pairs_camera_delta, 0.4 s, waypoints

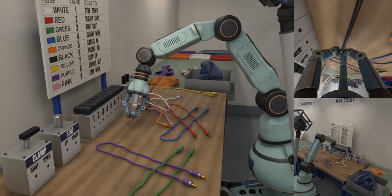R -60 71 1114, -23 97 -8, 85 16 -51, 5, tips 0 -19 147, 4 2 145, -6 5 145. Base. Camera 461, -1 -95 -30

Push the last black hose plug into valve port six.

position x=+0 y=+1 z=-1 grip=+11 thumb thumb_x=+0 thumb_y=+24 thumb_z=-13 index index_x=-25 index_y=-14 index_z=-21 middle middle_x=+23 middle_y=-14 middle_z=-18 | base forward=+0 left=+0 turn_left=+0.0
